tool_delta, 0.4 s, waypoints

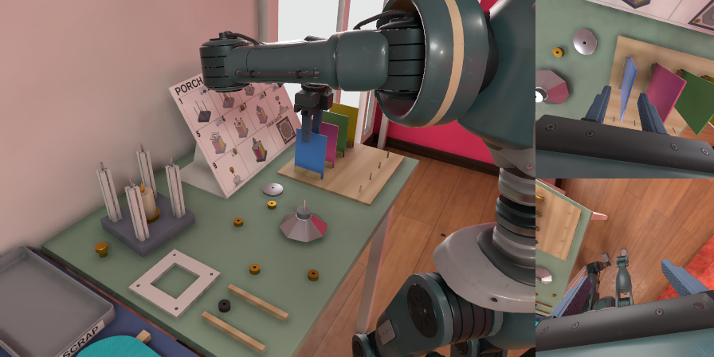R 580 231 910, 0 100 0, 99 0 15, 110. L 110 487 938, 0 100 0, 54 0 84, 43. Base. Camera 614, 0 55 83, 100 0 0

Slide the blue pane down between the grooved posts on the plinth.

L500500517500500500488 B500500500
